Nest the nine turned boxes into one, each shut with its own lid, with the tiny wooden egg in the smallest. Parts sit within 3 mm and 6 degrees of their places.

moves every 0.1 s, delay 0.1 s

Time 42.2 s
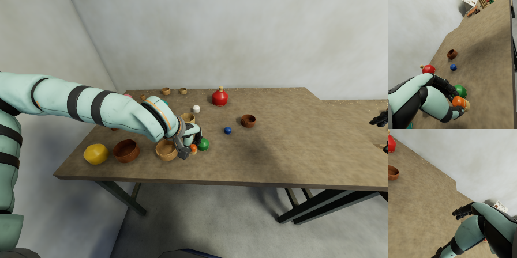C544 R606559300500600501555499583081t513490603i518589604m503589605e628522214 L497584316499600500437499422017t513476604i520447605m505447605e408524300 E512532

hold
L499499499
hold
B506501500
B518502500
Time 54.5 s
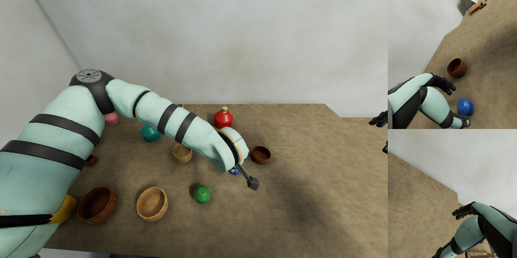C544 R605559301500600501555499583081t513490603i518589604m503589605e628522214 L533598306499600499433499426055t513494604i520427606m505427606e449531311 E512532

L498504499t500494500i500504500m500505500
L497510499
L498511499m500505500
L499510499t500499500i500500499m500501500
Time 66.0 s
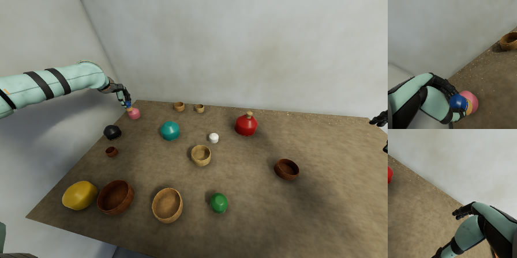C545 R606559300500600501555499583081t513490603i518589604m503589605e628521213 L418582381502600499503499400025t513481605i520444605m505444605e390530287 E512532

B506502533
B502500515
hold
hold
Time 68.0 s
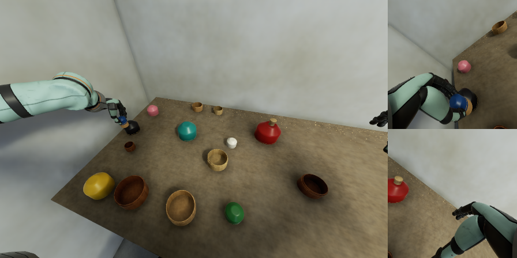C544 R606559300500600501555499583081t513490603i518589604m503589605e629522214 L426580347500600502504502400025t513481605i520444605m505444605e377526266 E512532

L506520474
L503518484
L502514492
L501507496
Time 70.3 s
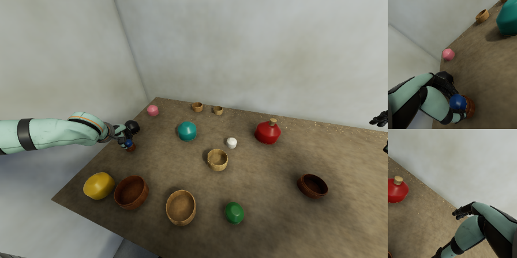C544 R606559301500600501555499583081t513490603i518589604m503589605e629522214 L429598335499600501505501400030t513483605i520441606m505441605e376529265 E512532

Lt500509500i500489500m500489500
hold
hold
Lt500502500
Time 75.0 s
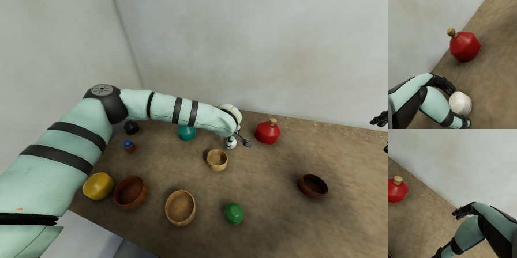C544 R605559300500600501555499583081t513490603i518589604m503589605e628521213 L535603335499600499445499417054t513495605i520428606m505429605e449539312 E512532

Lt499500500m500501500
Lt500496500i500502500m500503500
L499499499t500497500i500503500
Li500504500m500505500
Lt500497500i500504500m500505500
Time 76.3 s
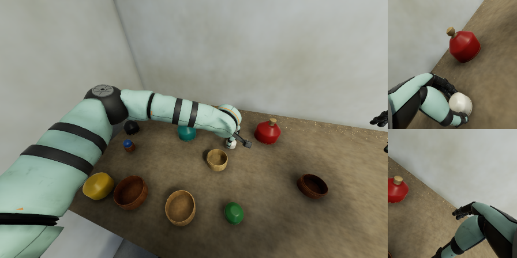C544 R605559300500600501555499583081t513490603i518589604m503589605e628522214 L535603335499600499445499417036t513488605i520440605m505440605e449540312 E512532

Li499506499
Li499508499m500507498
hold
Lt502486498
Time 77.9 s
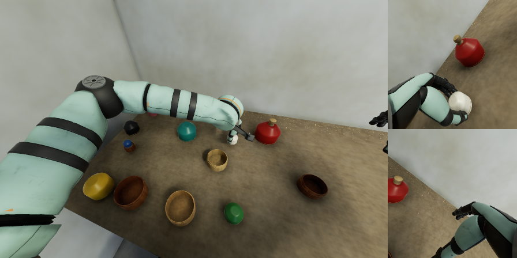C544 R605559300500600501555499583081t513490603i518589604m503589605e628522214 L534595335499600499445499417034t513486605i520439605m505440605e448534311 E512532

L469490499500496500500
L459488499500495500500
L452486499500494500500
L448485499500494501500
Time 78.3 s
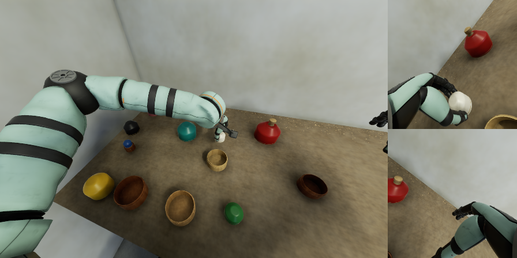C544 R605559300500600501555499583081t513490603i518589604m503589605e628522214 L519591336500600500450500413034t513486605i520439605m505440605e437531311 E512532

L447485499500494501500
L447486499500493501500
L446487499500493501500
L446487499499493500500
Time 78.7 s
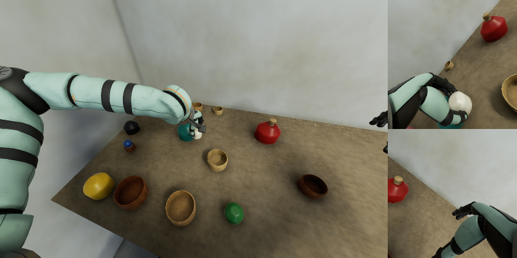C544 R606559300500600501555499583081t513490603i518589604m503589605e628522214 L496585336500600501459500409034t513486605i520439605m505440605e416526305 E512532

L446488498499493500500
L445489498500493501500
L445489498500493501500
L446490498500493501500
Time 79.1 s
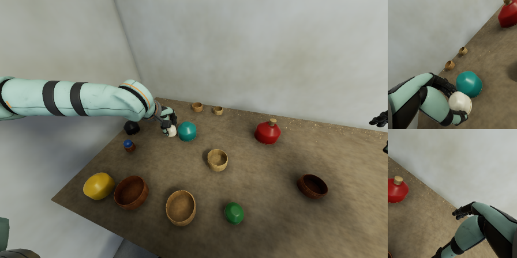C544 R606559300500600501555499583081t513490603i518589604m503589605e628522214 L473581335500600501469501405034t513486605i520439605m505440605e396524292 E512532

L446493498500493501500
L445496499499493501500
L444500499499493500500
L446505499500494500500
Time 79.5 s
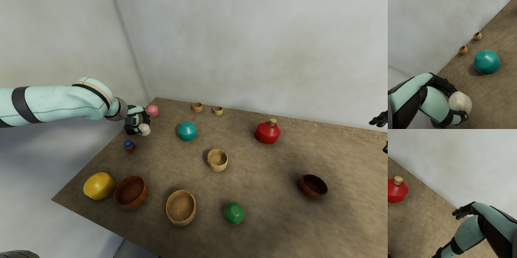C544 R606559301500600501555499583081t513490603i518589604m503589605e628522214 L449579335500600500479500402034t513486605i520439605m505440605e382525274 E512532

L454512499501494501500
L464518499500495501500
L479519499
L491516499500499500500
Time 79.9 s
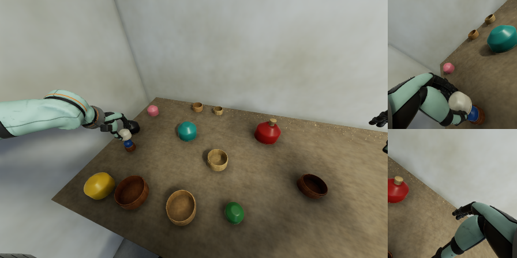C544 R606559301500600501555499583081t513490603i518589604m503589605e629522214 L430585335500600501487501401034t513486605i520439605m505440605e375527260 E512532

L497509499
hold
hold
hold
hold
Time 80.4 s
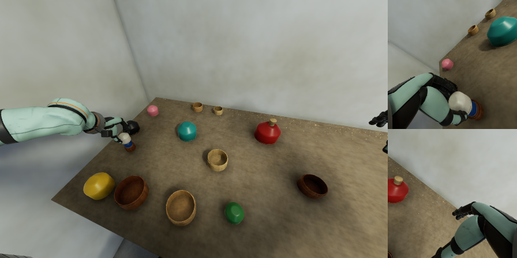C544 R606559301500600501555499583081t513490603i518589604m503589605e629522214 L429589335500600501487501401034t513486605i520439605m505440605e374527259 E512532

hold
L502498499
hold
hold
hold
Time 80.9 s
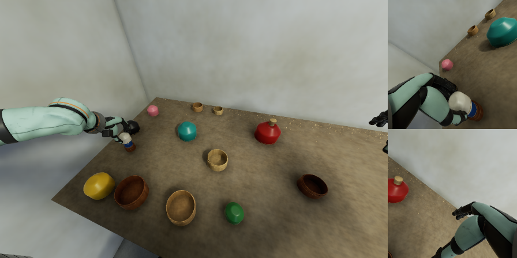C544 R606559301500600501555499583081t513490603i518589604m503589605e629522214 L429589335500600501487501401034t513486605i520439605m505440605e374527260 E512532

L499503499
L498508499501500501500
L499511499
L499511499
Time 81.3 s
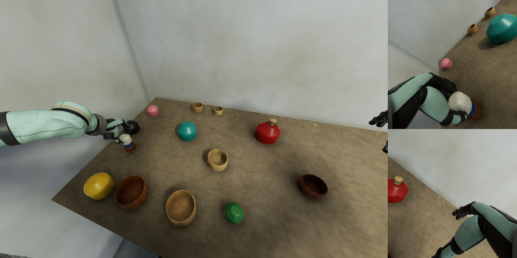C544 R606559301500600501555499583081t513490603i518589604m503589605e629522214 L429592335499600501487501401034t513486605i520439605m505440605e374527260 E512532

L499510500
L500508500
L500503499
hold
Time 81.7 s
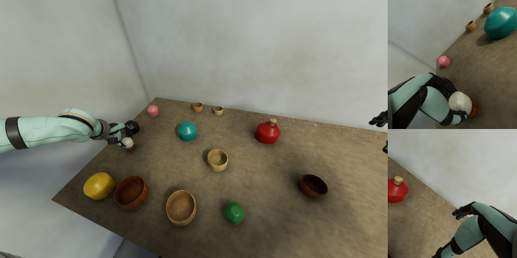C544 R606559301500600501555499583081t513490603i518589604m503589605e629522214 L429596335499600501487501401034t513486605i520439605m505440605e375528262 E512532

hold
Lt502478494i498512497m500510497
L500499500t503469490i498516495m499514495
L500500500
L501501499t502469490i498518495m499515495
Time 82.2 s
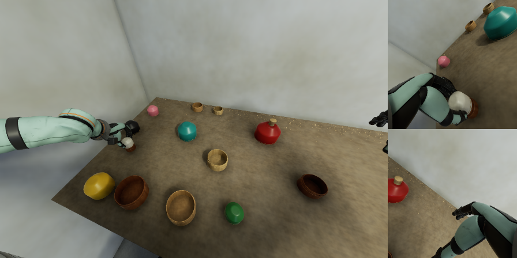C544 R606559301500600501555499583081t513490603i518589604m503589605e629522214 L429596335499600501487501401033t514485604i520439605m505441605e375528262 E512532

L501502498
L500504498
L500506499
L499507500
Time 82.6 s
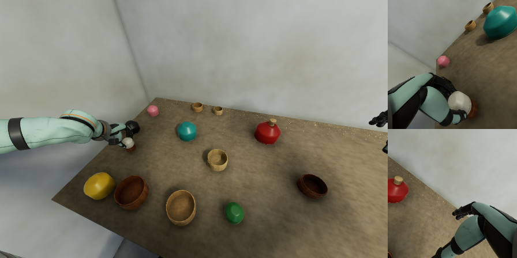C544 R606559301500600501555499583081t513490603i518589604m503589605e628522214 L429597335499600502487501401032t513484604i519439605m504441605e375528263 E512532

L499504500
L499505500
hold
hold
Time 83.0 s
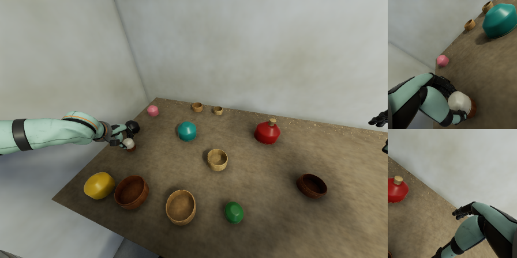C544 R606559301500600502555499583081t513490603i518589604m503589605e628522215 L429599336499600502487502401032t513485604i519440605m504441605e375529264 E512532

L499500499t503471491i499516496m501513495
L499495499t502475493i499514496m501511496
L499490499t502478495i499512497m501510497
L499483498t501480495m500509497
L500474497t501481496i498511498m500508498
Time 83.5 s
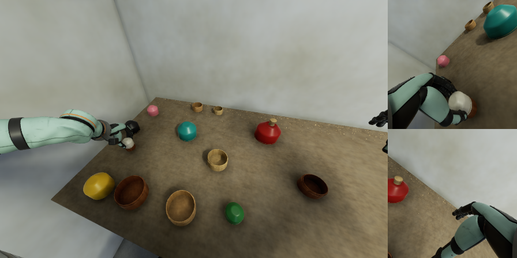C544 R606559301500600501555499583081t513490603i518589604m503589605e629522214 L429597335499600501487501401033t513486604i520440605m506441605e375528262 E512532

L500468498t501482497i499510498
L500466499t501483497m499507498
L501467499i499509498
L501473500t501483497
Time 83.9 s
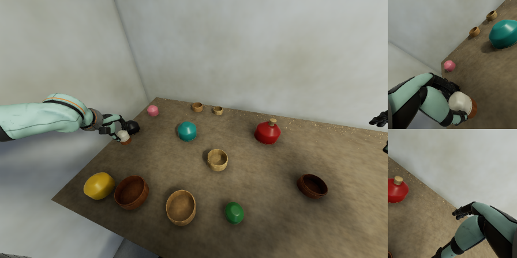C544 R606559301500600502555499583081t513490603i518589604m503589605e629522214 L428584335499600502487501401033t513486605i520440605m506441605e374526258 E512532

L500481500t501484497
L500490499
L500496499
hold
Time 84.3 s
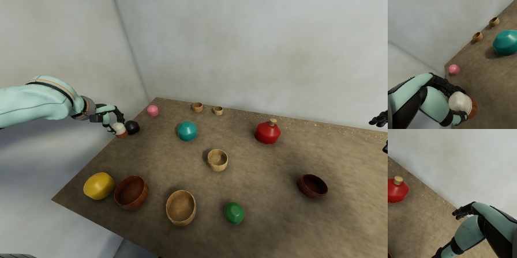C544 R606559301500600501555499583081t513490603i518589604m503589605e629522214 L429576335499600501487501401033t513486605i520440605m505441605e374526257 E512532

hold
B500499500
B501492496
B503478489
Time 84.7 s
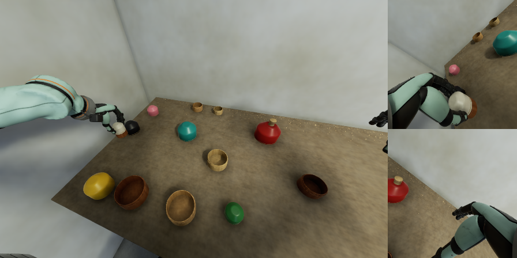C544 R606559301500600501555499583081t513490603i518589604m503589605e629522214 L429576335499600501487501401033t513486605i520440605m505441605e374526257 E512532

B505464482
B507454476
B507448473
B507446472
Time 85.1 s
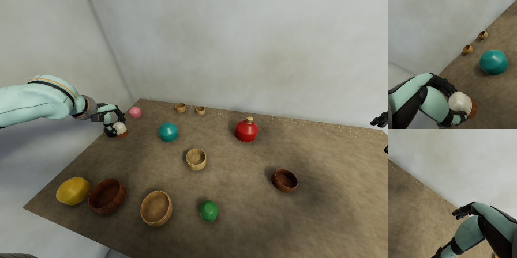C544 R607559301500600501556499583081t513490603i518589604m503589605e626522215 L430576335499600501487501401033t513486605i520440605m505441605e371526256 E512532

B507451474
B506460479
B504473486
B501488494
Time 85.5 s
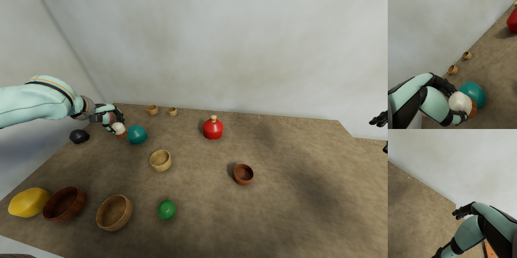C544 R605559301499600502555499583081t513490603i518589604m503589605e625522215 L428575335498600501487501401033t513486605i520440605m505441605e370526256 E512532

hold
hold
L499499499500500499500
hold
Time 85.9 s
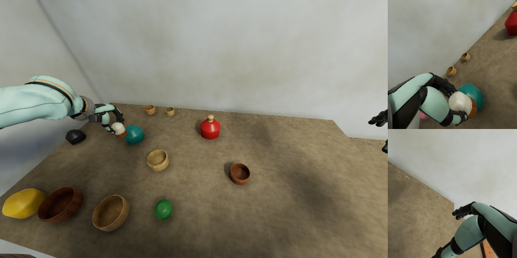C544 R605558301500600502555499583081t513490603i518589604m503589605e630521214 L429576335499600501487501401033t513486605i520440605m505441605e375526257 E512532

hold
hold
hold
hold
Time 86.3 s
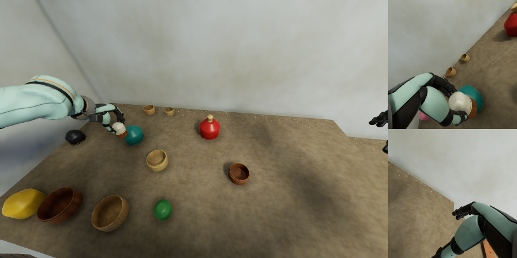C544 R606559301500600501555499583081t513490603i518589604m503589605e628522214 L429576335499600501487501401033t513486605i520440605m505441605e374526257 E512532

hold
hold
hold
L505498506
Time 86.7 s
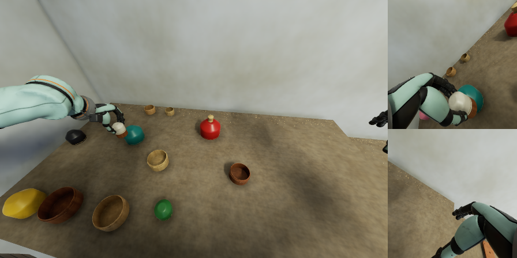C544 R606559301500600501555499583081t513490603i518589604m503589605e629522214 L429576335499600501487501401033t513486605i520440605m505441605e374526257 E512532

L510498515
L515499525
L520499533
L524498538
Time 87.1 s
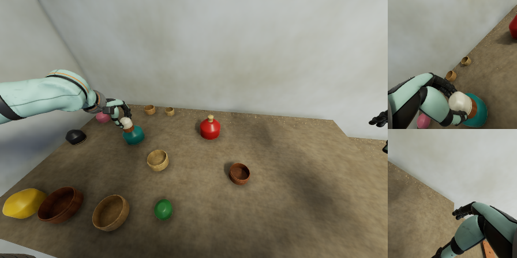C544 R606559301500600501555499583081t513490603i518589604m503589605e629522214 L434576344499600501487501401033t513486605i520440605m505441605e377526265 E512532

L526498541
L526499543
L526501544e532505540
L527503543
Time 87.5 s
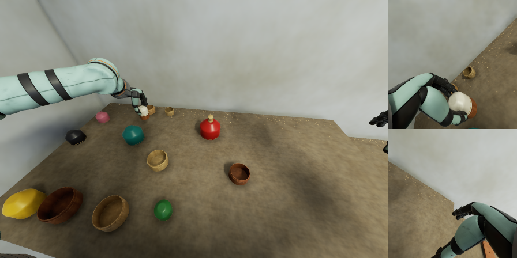C544 R606559301500600501556499583081t513490603i518589604m503589605e628522214 L445576363499600500487500401033t513486605i520440605m505441605e387529284 E512532

L527503542502501500500
L526506543
L525510544
L521515538
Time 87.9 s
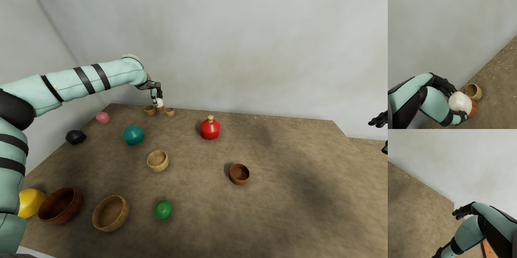C544 R606559301500600501555499583081t513490603i518589604m503589605e628522214 L457580383499600500486500401033t513486605i520440605m505441605e404533300 E512532

L516518528
L509517516
L503515507
L500508501
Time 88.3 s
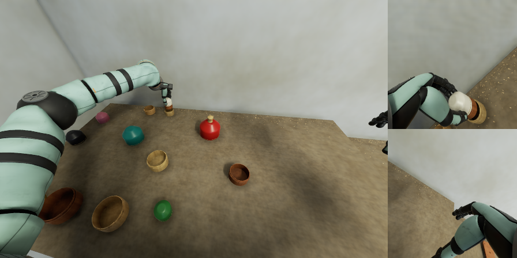C544 R606559300500600501556499583081t513490603i518589604m503589605e628522213 L463588394499600501486501401033t513486605i520440605m505441605e417540308 E512532

hold
L499499499
hold
hold
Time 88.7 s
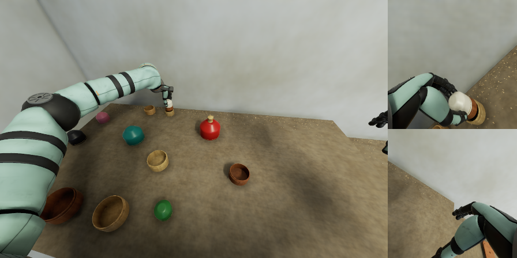C544 R606559301500600501555499583081t513490603i518589604m503589605e628522214 L464590394499600502486501401033t513486605i520440605m505441605e418541308 E512532

L498501499
L497504498501500501500
L497508498
L498512499
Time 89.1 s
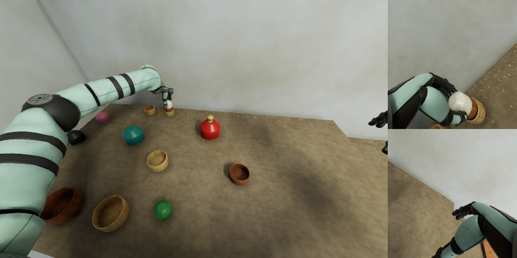C544 R606559301500600501555499583081t513490603i518589604m503589605e628522214 L463591394498600502486502401033t513486605i520440605m505441605e418542308 E512532

L499513498
L499511498t501488498i499507498m501505498e503504502
L499505498t500496500i500502500m500502500
Lt500501500i500499500m500499500
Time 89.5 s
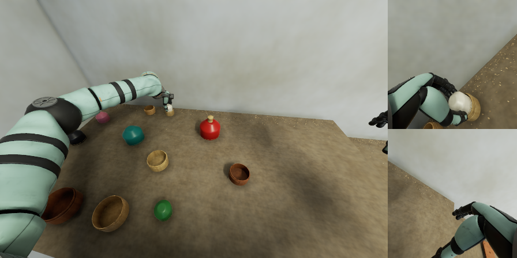C544 R606559300500600501555499583081t513490603i518589604m503589605e628522213 L462597394498600502486502401034t513487605i520440605m505441605e417544308 E512532

Lt500501500i500499500m499499500
Lt500501500i500498500m500498500
L500499499t500502500i500498500m500497500
Lt500505500i500493500m500493500
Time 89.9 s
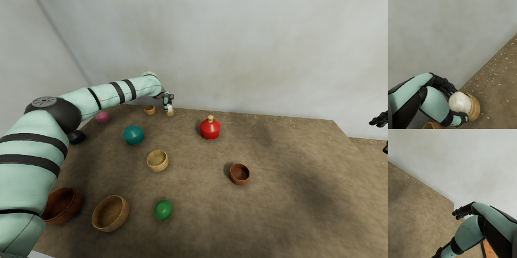C544 R606559300500600501555499583081t513490603i518589604m503589605e628522213 L462597394498600502486502401038t513489605i520438606m505439606e417543308 E512532

Lt500509500i500489500m500488500
Li500489500m500488500
Lt500504500
hold
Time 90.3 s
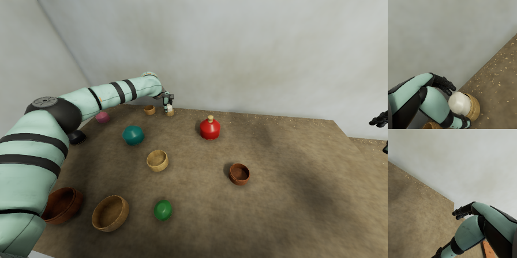C544 R606559300500600501555499583081t513490603i518589604m503589605e628522213 L463597394498600502486502401057t513497605i520427606m505427606e417544308 E512532

hold
L499497499
L499492499t500499500
L500485498
L500479498
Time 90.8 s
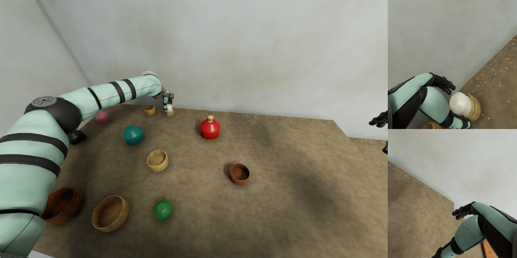C544 R606559300500600501555499583081t513490603i518589604m503589605e628522213 L462596394498600502486502401059t513497605i520425606m505425606e417543308 E512532

L499476499
L499478500
L499483499
L499491499
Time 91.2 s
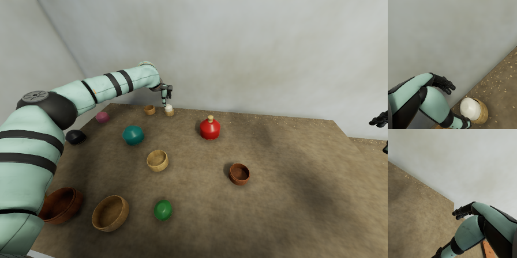C544 R606559300500600501555499583081t513490603i518589604m503589605e628522214 L463587394498600502486502401059t513496605i520425606m505425606e417539308 E512532

hold
L500498499
hold
B499500500
B492500500
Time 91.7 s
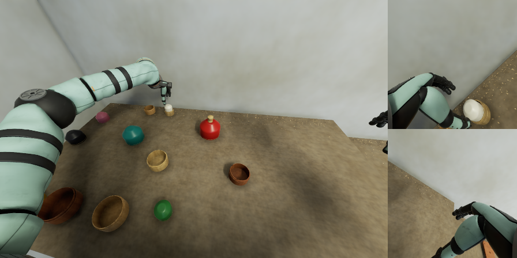C544 R606559300500600501555499583081t513490603i518589604m503589605e628522213 L463585394498600502486502401059t513496605i520425606m505425606e417539308 E512532

B480499500
B467499500
B455500500
B447499500
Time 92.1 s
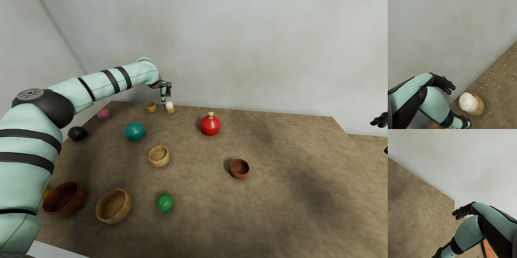C545 R605559299500600501555499583081t513490603i518589604m503589605e628521210 L462585393498600502486501401059t513496605i520425606m505425606e416538305 E512532

B442499500
B442499500
B444499500
B450499500
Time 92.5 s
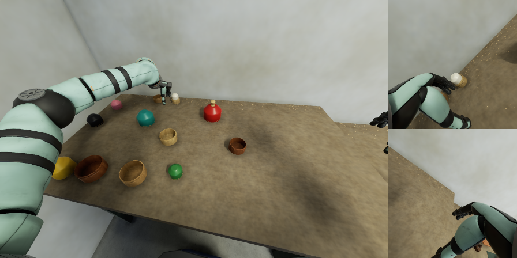C544 R606559300500600502556499583081t513490603i518589604m503589605e629522214 L463584394498600503486502401059t513496605i520425606m505425606e418539308 E512532

B460500500
B473500500
B487500500
hold
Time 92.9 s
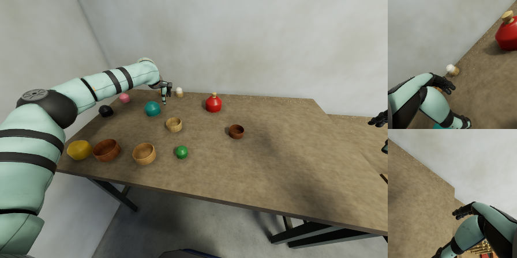C544 R606559301500600502555499583081t513490603i518589604m503589605e629522216 L463584395498600503486503401059t513496605i520425606m505425606e419539310 E512532

hold
hold
hold
L498494494
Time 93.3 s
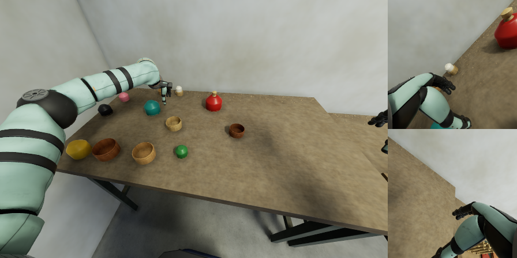C545 R606560301500600501555500583081t513490603i518589604m503589605e628521213 L463586394498600502486502401059t513496605i520425606m505425606e418539307 E512532

hold
hold
hold
hold
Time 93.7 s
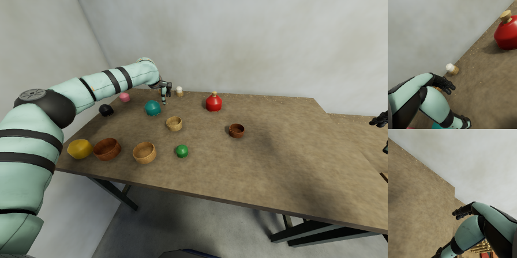C544 R606559301500600502556499583081t513490603i518589604m503589605e628522214 L463585394498600502486502401059t513496605i520425606m505425606e418539308 E512532

L502499490
L505500480
L508501470
L511501461499501500500t500504500i500496500m500497500
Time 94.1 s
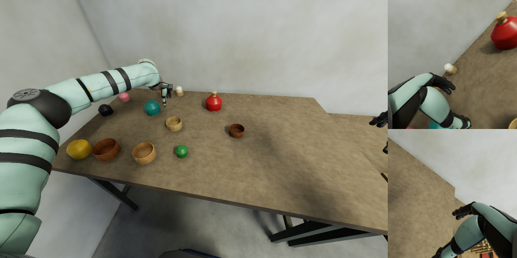C544 R606559300500600501555499583081t513490603i518589604m503589605e628522213 L464585390498600503486502401059t513496605i520425606m505425606e415538306 E512532

L513500455t500507500i500493500m500493500
L514500451498501499500
L515499449
L516497449498501500500
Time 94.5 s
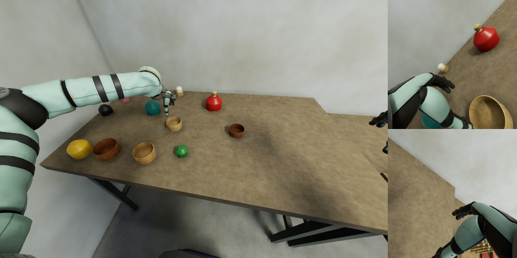C544 R606559300500600501555499583081t513490603i518589604m503589605e628522214 L470586371499600502485502401071t513502605i520419606m505419606e406534302 E512532

L516497449e497487495
L516498449498501500500e500489497
L517500449
L516504451498501500500
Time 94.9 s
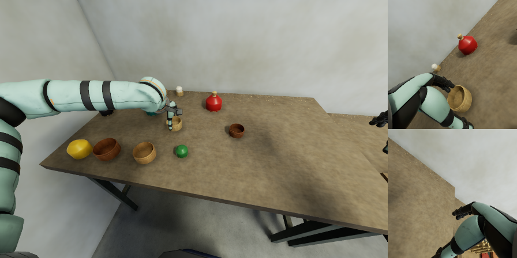C544 R606559300500600501555499583081t513490603i518589604m503589605e628522214 L477585349499600501484501401073t513503605i520418606m505418606e403529299 E512532

L514510457
L512514463
L507516476
L502515489
